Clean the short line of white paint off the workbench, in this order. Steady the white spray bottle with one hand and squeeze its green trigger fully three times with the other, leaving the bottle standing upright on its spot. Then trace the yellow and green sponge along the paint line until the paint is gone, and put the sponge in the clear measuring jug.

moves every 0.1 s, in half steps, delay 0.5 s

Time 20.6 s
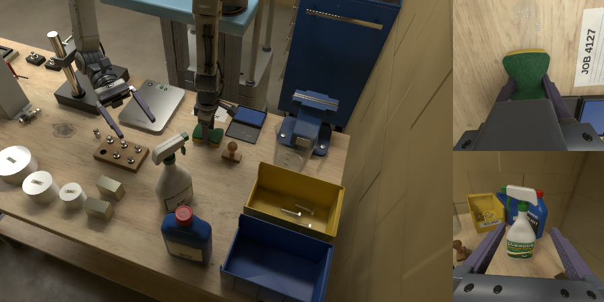C553 R447666392559521422421500439080e412589477 L490721431500600500530500595043e493586446

L442506514
L408504526
L388504536
L388504540
L406504540
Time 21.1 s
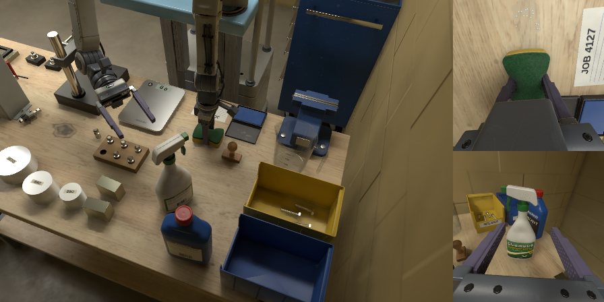C553 R447666392559521422421500439080e412589477 L490721431500600500530500595043e492586446

L462504526
L524504508
L576504488
L606504474
L612504466
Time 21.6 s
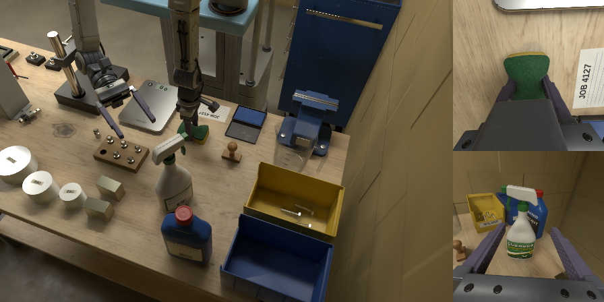C553 R447666392559521422421500439080e412589477 L472722436500600500530500595043e476586451

L596504466
L540504476
R500500500 L478504490
L424504510
L396504524
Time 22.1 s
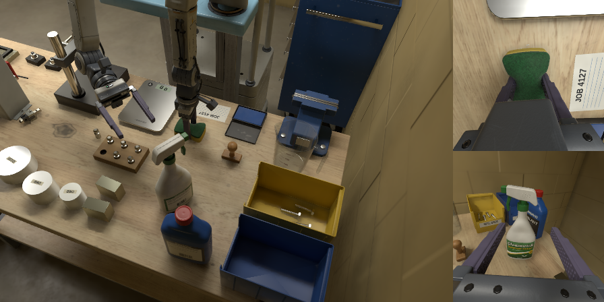C553 R447666392559521422421500439080e412589477 L479722435500600500530500595043e485586448

L390504538
L408504540
R500500500 L464504530
L526504516
L578504496
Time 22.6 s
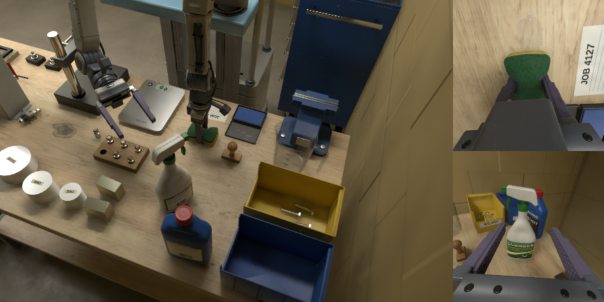C553 R447666392559521422421500439080e412589477 L480722432500600500530500595043e483586448

L608504480
L612504468
L596504466
L540504478
R500500500 L480504496
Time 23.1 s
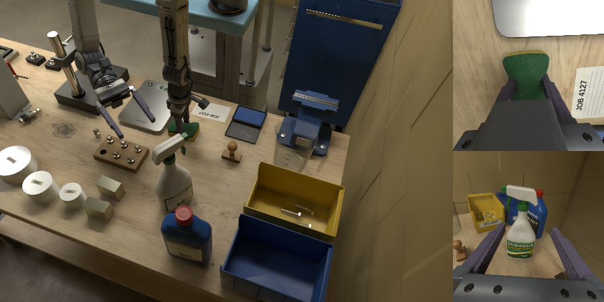C553 R447666392559521422421500439080e412589477 L471722437500600500530500595043e478586451

L426504514
L396504528
L390504536
L406504536
R500500500 L462504520
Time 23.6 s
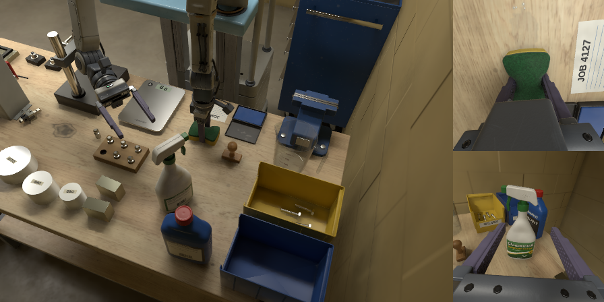C553 R447666392559521422421500439080e412589477 L486722433500600500530500595043e489586447

L522504502
L574504482
L604504472
L610504464
L602498466
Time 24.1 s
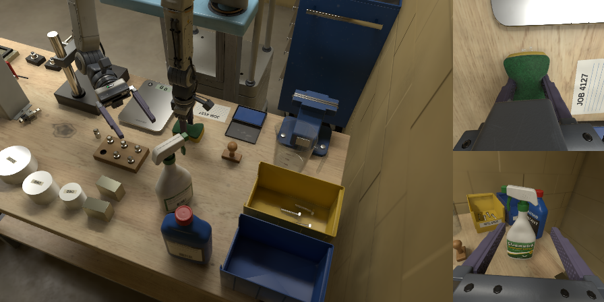C553 R447666392559521422421500439080e412588477 L469722437500600500530500595043e475586452

L572472474
R500500500 L542438484
L518400494
L506378498
L502376500
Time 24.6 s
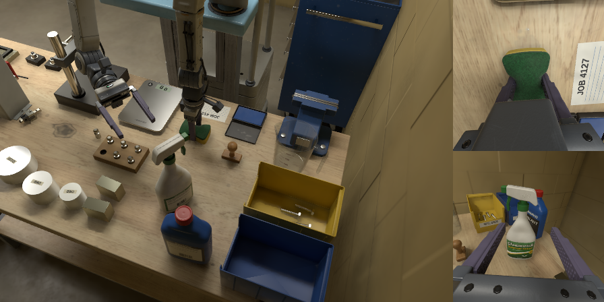C553 R447666392559521422421500439080e412589477 L483722433500600500530500595043e489586447

L500388502
L500418502
R500500500 L500448502
hold
hold
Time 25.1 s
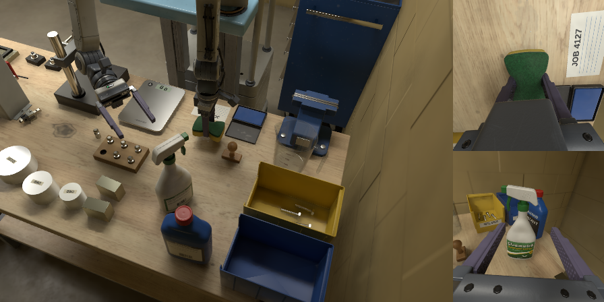C553 R447666392559521422421500439080e412589477 L490704430500600500530500595043e495571457

hold
hold
L506498496500494500500
L512498492500486500500
L522496486500474500500
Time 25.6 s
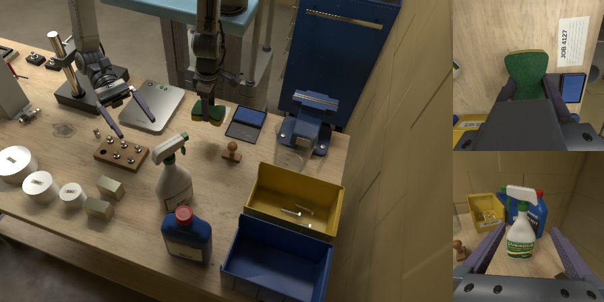C553 R447666392559521422421500439080e412589477 L490693431500600500530500595043e496564465

L530496482500462500500
L536496478500454500500
L540496476500452500500
L540496474500452500500
L540496476500452500500
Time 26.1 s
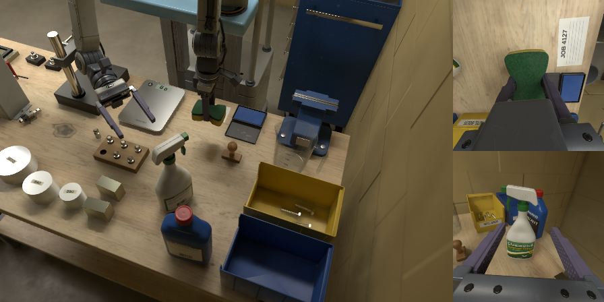C553 R447666392559521422421500439080e412588477 L492692430500600500524500597043e497564465

L540494474500452498500
L540494474500452498500
L540494476500452498500
L540496476500452500500
L540496476500450500500
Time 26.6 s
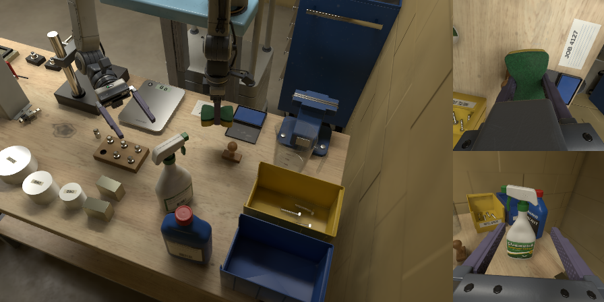C553 R447666392559521422421500439080e412589477 L499691425500600500492500600043e502565463

L540496474500450500500
L540494474498450500500
L538494476500452500500
L532494480500460500500
L526496484500470500500
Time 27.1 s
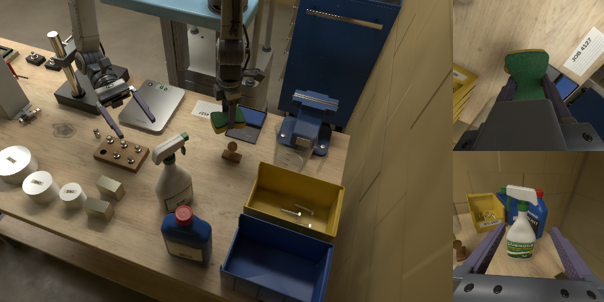C553 R447666392559521422421500439080e412589477 L508690420500600500459500591043e506566462

L516498490500482500500
hold
hold
hold
hold
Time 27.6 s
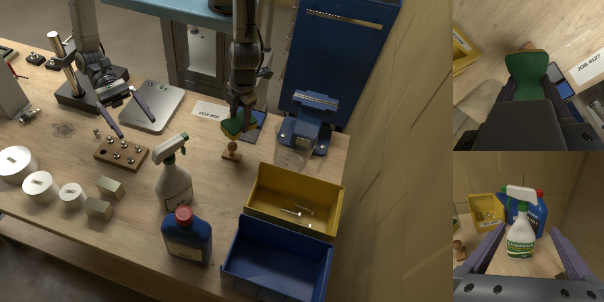C553 R447666392559521422421500439080e412589477 L514689416500600500435500576043e510568460

L506488500
L512474500
L530450498
L550432496
L574428488
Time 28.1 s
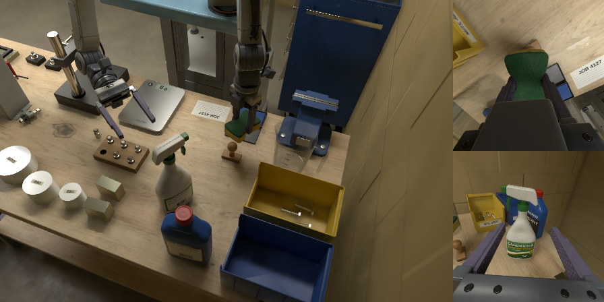C553 R447666392559521422421500439080e412589477 L516689415500600500430500572043e511568460

L592438482
L606458476
L614478470
L618496468
L614508468
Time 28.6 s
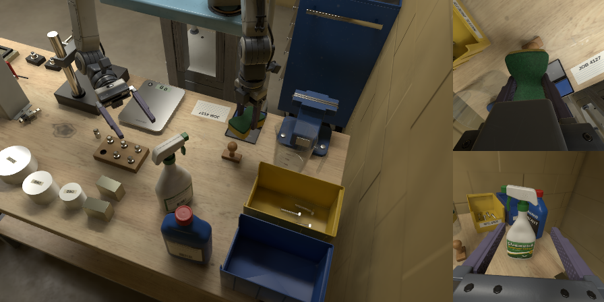C553 R447666392559521422421500439080e412589477 L521681414500600500430500572043e514564465

L594510474
L568510482
L540506490
hold
hold
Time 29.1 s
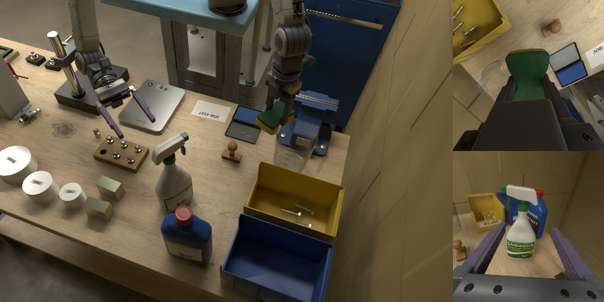C553 R447666392559521422421500439080e412589477 L543675409499600500430499572043e524568463

hold
hold
hold
L500510500
L502524498
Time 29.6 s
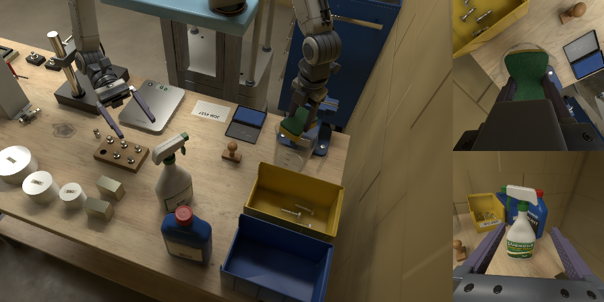C553 R447666392559521422421500439080e412589477 L554677406500600500430499572043e529572461

L504544498
L506560498
L504570498
L502574500
L500574500
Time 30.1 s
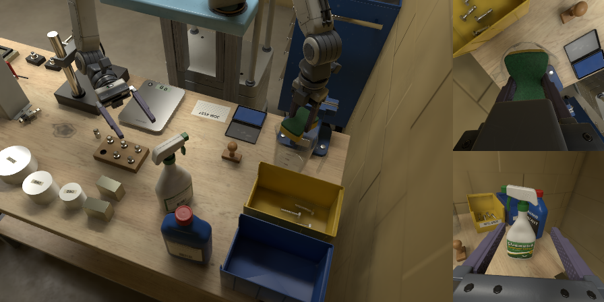C553 R447666392559521422421500439080e412589477 L554677406500600500430500572043e529572461

L500570500
L500562500
L500554500
L500542500
L500530500
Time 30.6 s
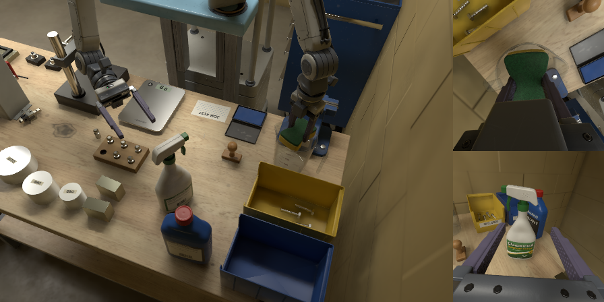C553 R447666392559521422421500439080e412589477 L555690406500600500430500572043e532579456

L500518500
hold
hold
hold
hold
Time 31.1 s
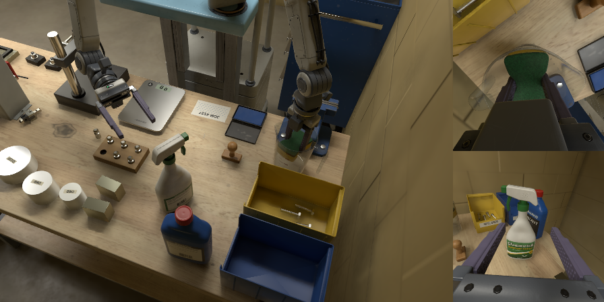C553 R447666392559521422421500439080e412588477 L555701406500600500430500572043e534585452

L500500500500500500531
hold
hold
hold
L500496500
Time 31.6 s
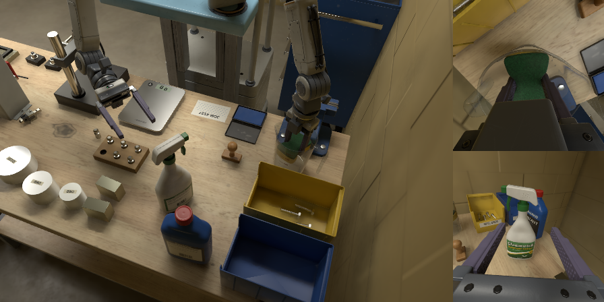C553 R447666392559521422421500439080e412589477 L555703406500600500430500572043e534586452

L500488500
L500474502
L500456502
L500434502
L500414500
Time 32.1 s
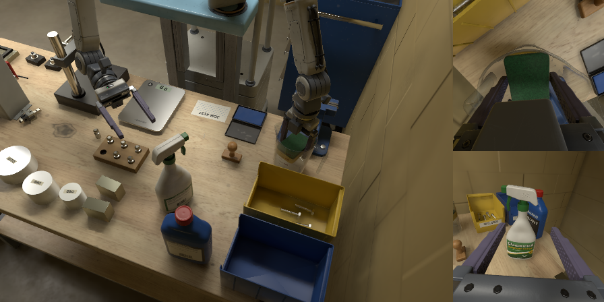C553 R447666392559521422421500439080e412589477 L555703406500600500430500572074e534586452

L502396498500500500506
L506382498
L514378494
L526378492
L530394488
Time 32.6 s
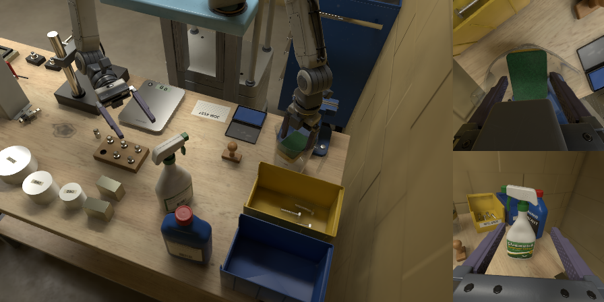C553 R447666392559521422421500439080e412589477 L555695406500600500430500572074e532580455

L528416490
L520444494
hold
hold
L500496500
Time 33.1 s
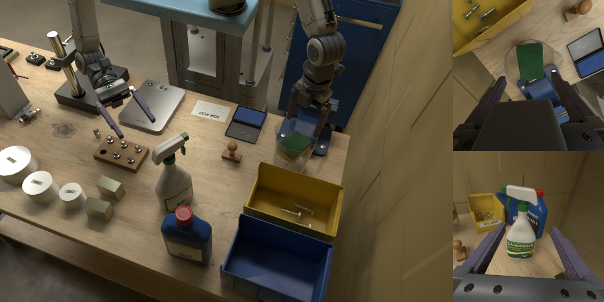C553 R447666392559521422421500439080e412589477 L557672405500600500430500572080e530571463

hold
hold
hold
hold
hold
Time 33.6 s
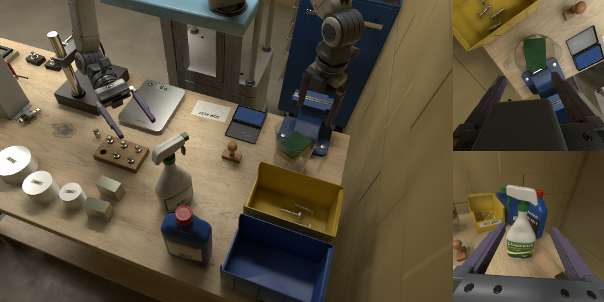C553 R447666392559521422421500439080e412589477 L560663404500600500430500572080e531570464

hold
hold
hold
hold
hold
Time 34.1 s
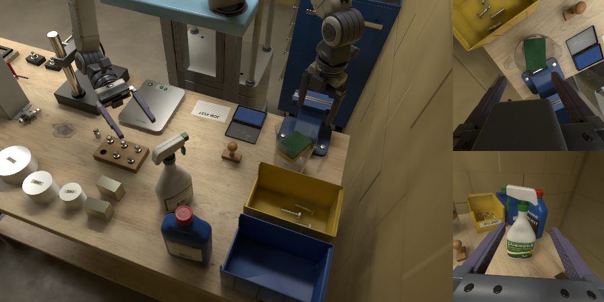C553 R447666392559521422421500439080e412589477 L560663403500600500430500572080e531570464

hold
hold
hold
hold
hold
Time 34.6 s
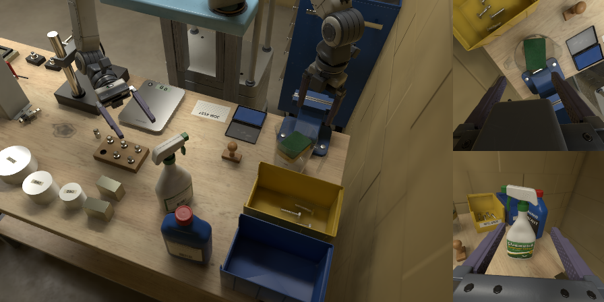C553 R447666392559521422421500439080e412589477 L560663403500600500430500572080e531570464

hold
hold
hold
